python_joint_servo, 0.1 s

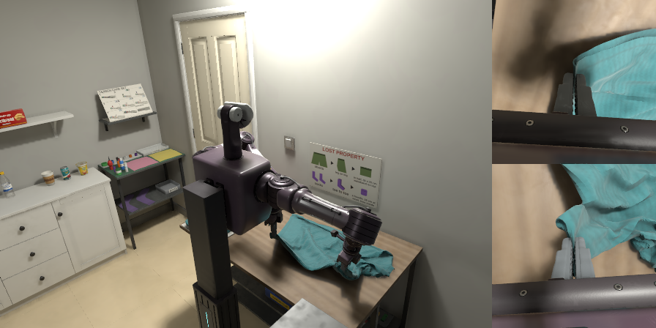R joints 88 94 -123 118 -46 -4 17, 331 -346 131, 14 26 -96, 99 -1 15, 3. L joints 93 13 -119 118 -63 -11 119, 302 28 152, 0 0 -100, 95 30 0, 3. Torso joints 861. Base. Camera -697 -884 1100, 63 68 -39, 71 -70 -7
right.servo_j([1.541, 1.635, -2.143, 2.067, -0.799, -0.073, 0.304])
right.gripper.move(0.003)
left.servo_j([1.620, 0.231, -2.081, 2.058, -1.097, -0.186, 2.071])
left.gripper.move(0.003)
torso.move(0.861)
base.move(0.000, 0.000, 0.000)

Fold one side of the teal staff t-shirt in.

right.servo_j([1.543, 1.639, -2.139, 2.074, -0.807, -0.075, 0.308])
right.gripper.move(0.001)
left.servo_j([1.621, 0.237, -2.082, 2.062, -1.096, -0.187, 2.070])
left.gripper.move(0.005)
